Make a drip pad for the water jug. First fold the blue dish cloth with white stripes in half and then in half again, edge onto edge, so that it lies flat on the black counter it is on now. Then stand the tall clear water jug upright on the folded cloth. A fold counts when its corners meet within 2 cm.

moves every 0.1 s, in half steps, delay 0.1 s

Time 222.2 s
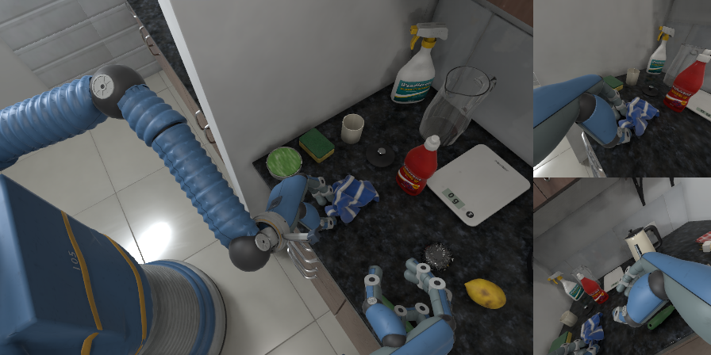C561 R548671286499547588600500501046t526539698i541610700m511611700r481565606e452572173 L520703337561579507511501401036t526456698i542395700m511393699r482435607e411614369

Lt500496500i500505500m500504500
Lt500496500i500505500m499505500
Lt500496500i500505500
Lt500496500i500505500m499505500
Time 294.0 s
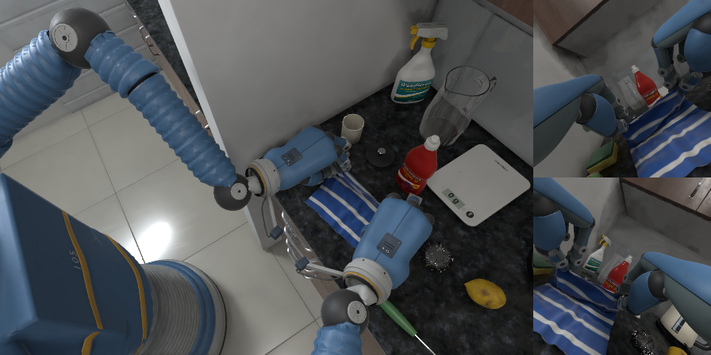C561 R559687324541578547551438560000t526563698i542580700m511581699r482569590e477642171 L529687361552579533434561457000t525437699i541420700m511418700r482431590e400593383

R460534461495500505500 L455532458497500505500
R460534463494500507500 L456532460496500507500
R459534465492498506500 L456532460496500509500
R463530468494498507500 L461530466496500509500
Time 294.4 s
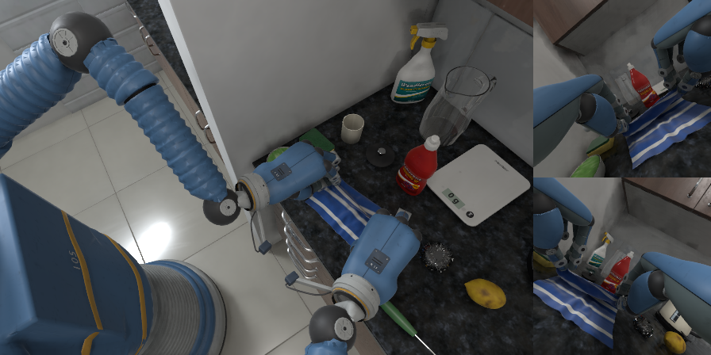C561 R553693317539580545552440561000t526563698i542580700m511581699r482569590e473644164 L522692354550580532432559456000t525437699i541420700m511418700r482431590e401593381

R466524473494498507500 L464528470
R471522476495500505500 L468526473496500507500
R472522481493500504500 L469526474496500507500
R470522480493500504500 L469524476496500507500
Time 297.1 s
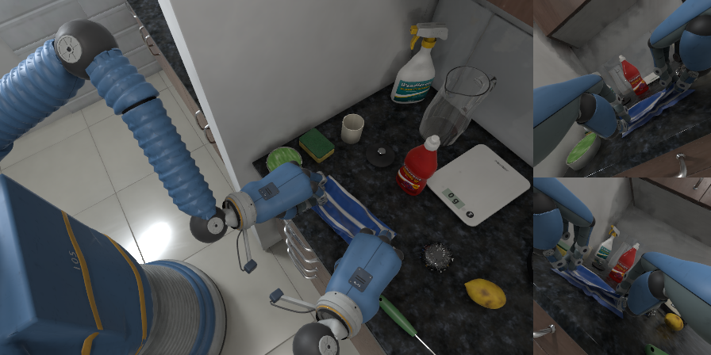C561 R544701309535584541555446564000t527565696i541586699m511587698r482567595e468644157 L512701345544585529428553454000t527436696i542414700m511413698r482433596e402595379

Rt500480502i500517500m500516501 Li499483499m500484502r500501508
Rt500493500i499507499m500505500 Lt500507500i500494499
Rt500497500m500501500 Lt499505500m500499500
Rt500497500 Lt499505500
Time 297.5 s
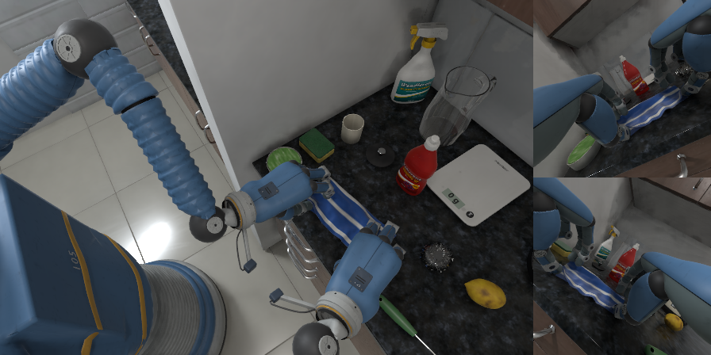C561 R544701309535584541555446564035t527545698i541606699m511606700r482564606e468644157 L512701345544585529429553454034t527453697i542394700m511394700r482435606e402595379

hold
Lt500506501
hold
Rt500496501 L496498501t500506502
hold
L496498499t499506502
R496496499t499496501 L494498499
R493496496 L493498496t499506501
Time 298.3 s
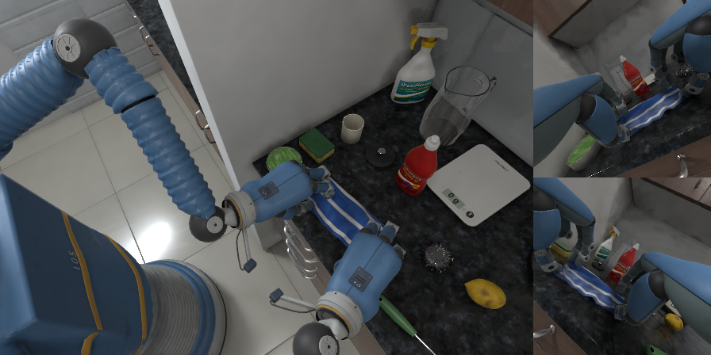C561 R544701309535584541555446564036t527545697i541606699m511606700r482564606e468644157 L512701345544585529429553454035t527455698i542394699m511394700r482435606e402595379

R489496493 L489498493t499506501
R487498493t500496501 L488498491
R486498490 L486498490
R486498490t500497501 L486498490
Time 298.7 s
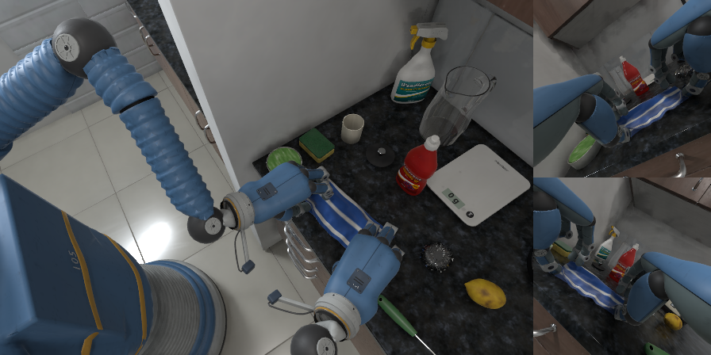C561 R543701308535584541555446564037t526544698i541606699m511606700r482564606e468644157 L511700344544585529429553454036t526457698i542394699m511394700r482435606e402595379

L487498493
Rt500497501
R496498499
hold
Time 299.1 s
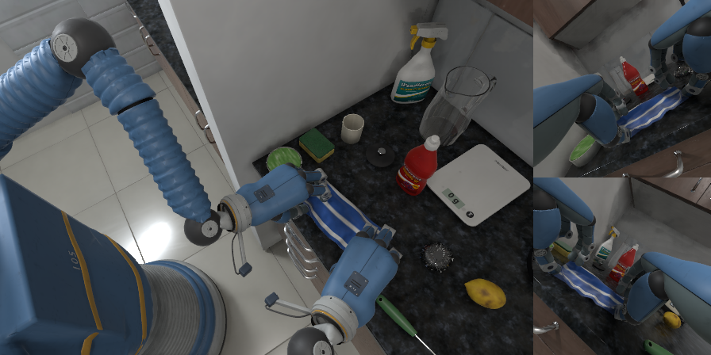C561 R542700307535584541555446564036t526544698i541606699m511606700r482564606e467644155 L510700343544585529429553454037t526457698i542394699m511394700r482435606e402594378

Lt500503500
hold
R496496499 L496496501
R494492499 L494492499
R489490493 L489490495t500502501
R481488487 L481488487
R474488481 L474490481t501498500
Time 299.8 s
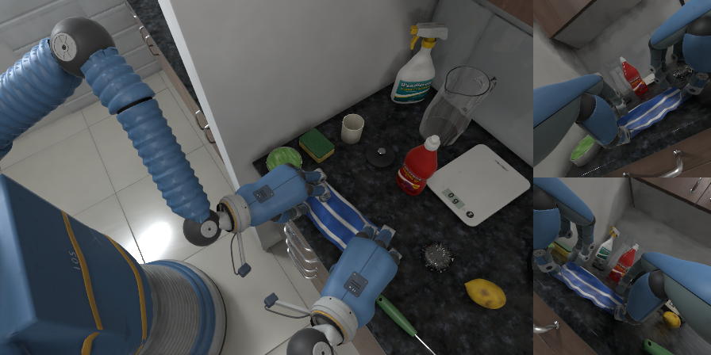C561 R541700306535584541555446564038t526542699i541606699m511606700r482564606e466643155 L509700342544585529428552454040t526460699i542394699m511394700r482435606e402594378

R469488478t501501499 L469490476t501497499
R469480476498500501500t500502499 L468482473498500501500
R467468477492500506500 L468468473496500507500
R474448481487500511500t500501500 L474450481492498515500t500499500
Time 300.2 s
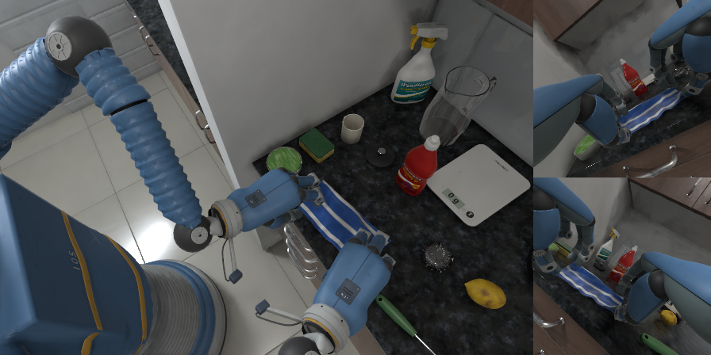C561 R537698303535584541555446564037t526543698i541606699m511606700r482564606e463643151 L505698338544585528428552454037t527457698i542394699m511394700r482435606e402592376

R482432491480500515500t500501500 L486432490486498521500e471466532
R492418500474498520500 L497418497483498527500e466464545
R500406508469498525500 L507402504478500531500
R503398513468498527500 L511398507477502533500
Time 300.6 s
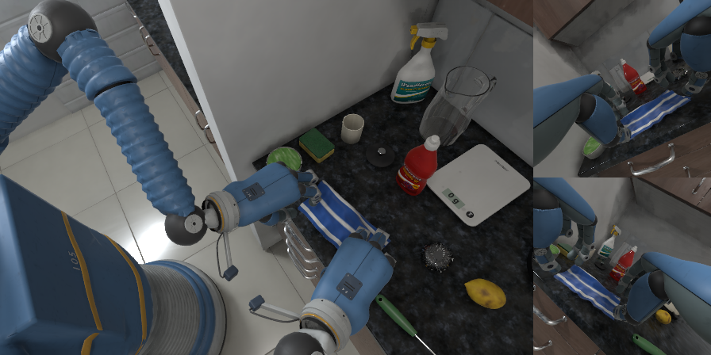C561 R534689300528591532559458569036t526544698i541606699m511606700r482564606e463637151 L502689336534591523424541450036t527456698i542394699m511394700r482435606e397586380

R500418510476498521500 L507418504482502524500
hold
hold
hold
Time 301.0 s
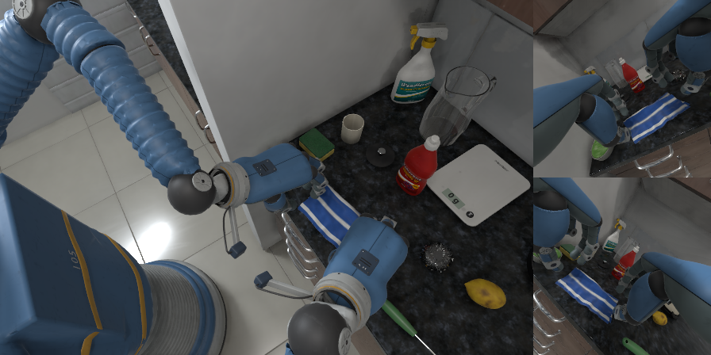C561 R534678301517596520562474574036t526544698i541606699m511606700r482564606e468628159 L503678336521597514419525447036t527456698i542394699m511394700r482435606e392580386

L498496500500500498500
hold
L497496503
hold
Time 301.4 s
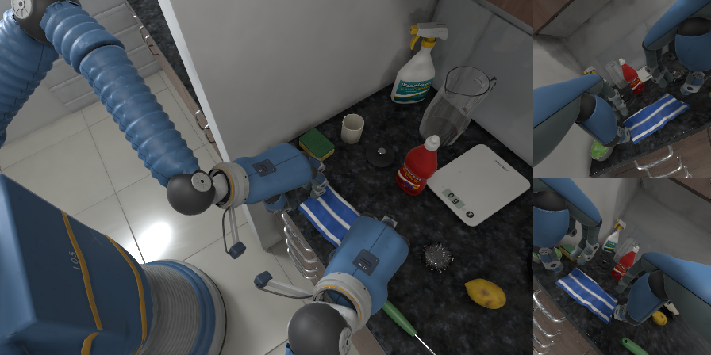C561 R534678301517596520562473574036t526544698i541606699m511606700r482564606e469627159 L503678336521597514419525447036t527456698i542394699m511394700r482435606e391580386

hold
R498496510496486499500t500495500i500506500m500505500 L487496501
R499498520492470500500t500490500i500510500m500510500 L477494500
R499498531490456500500 L467492500500500502500
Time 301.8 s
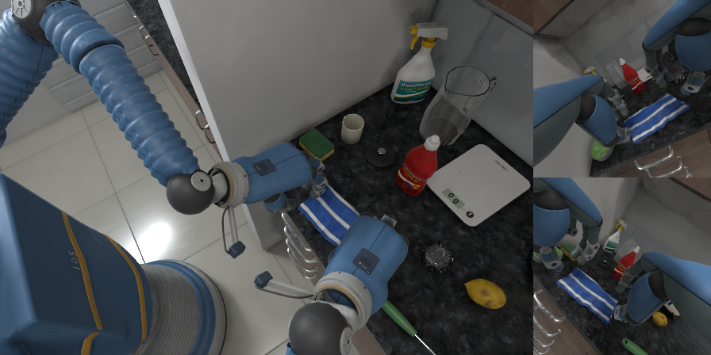C561 R534678301517597520560474576041t526541698i541609699m511609699r482564606e469627159 L502678336521597514419525447036t527456698i542394699m511394700r482435606e391580387

R499498535490452500500e530502545 L463492499
R499498535492452500500 L463492499
R499498535492452500500 L464492497498500501500
R499500535492452500500 L464492497
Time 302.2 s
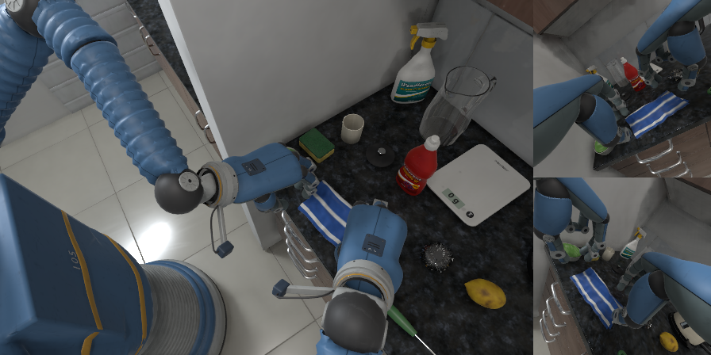C561 R534679307511598517537479590056t526534698i541616699m511616700r482564606e473626165 L497677336521597514419525447036t527456698i542394699m511394700r482435606e389578388

R498500534492450500500 L465492499497500503500
R498502534490452500500 L465494499
R496506532490452500500 L467494500
R495510536490452500500 L466494498499500504500
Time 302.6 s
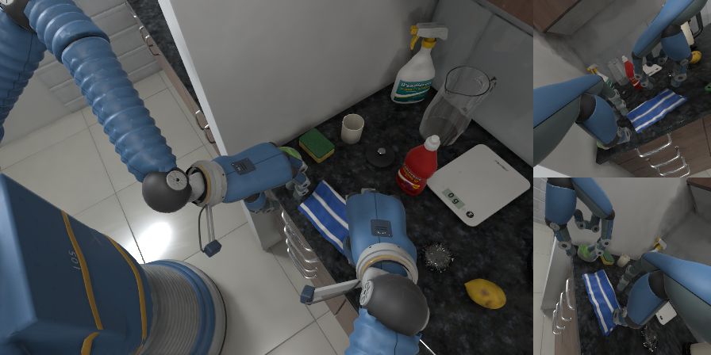C561 R534680312507599515511485598056t526534698i541616699m511616700r482564606e478626175 L492676336521597512419524447036t527456698i542394699m511394700r482435606e387576390

R495516538490452500500e538518594 L466492498
R492522539490452500500 L465490499
R492528541490452500500 L465492499499500504500
R490532541490452500500 L465492499
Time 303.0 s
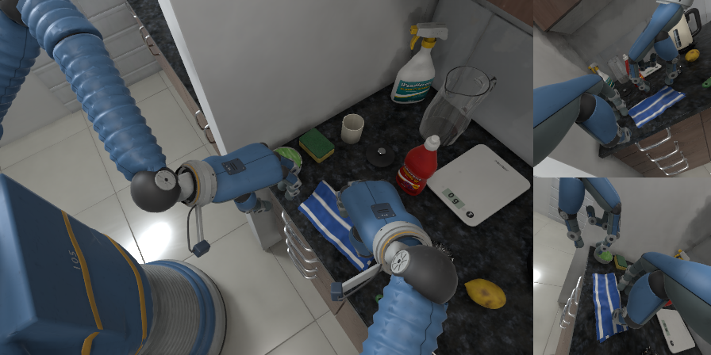C561 R533683317503599511483490598056t526534698i541616699m511616700r482564606e484628188 L487676335520597512418523447036t527456698i542394699m511394700r482435606e385574391

R488532540490452500500 L464492497
R486534540488452497500 L464492497e498502510
R486534540488452497500 L464492497500500502500
R488534540488452497500 L463494499499500504500
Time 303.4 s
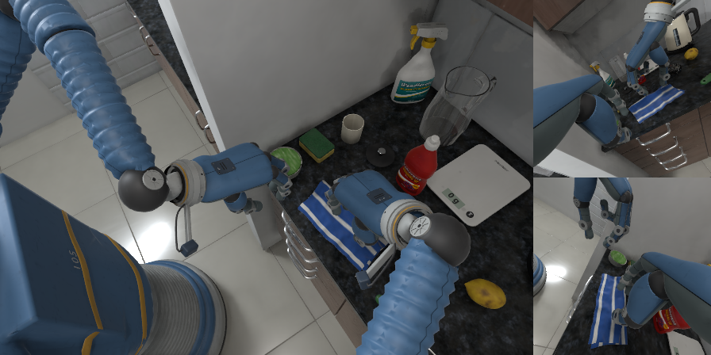C561 R532689323501600506457494590056t526534698i541616699m511616700r482564606e488630204 L482675335519598512418522447036t527456698i542394699m511394700r482435606e382573392

R488532538488454499500e509520636 L465494499
R491524529490468498500e506516607
R492514516492482498500 L484496498
L492496498
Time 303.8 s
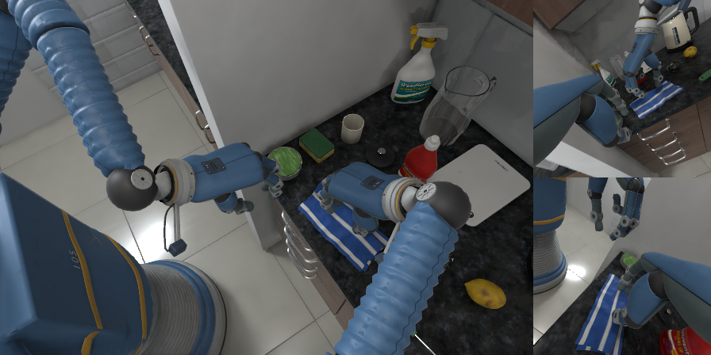C561 R530694328500600502437498578056t526534698i541616699m511616700r482564606e490632222 L477674335518598511418521447036t527456698i542394699m511394700r482435606e381572394

R496498499
hold
hold
R498516501
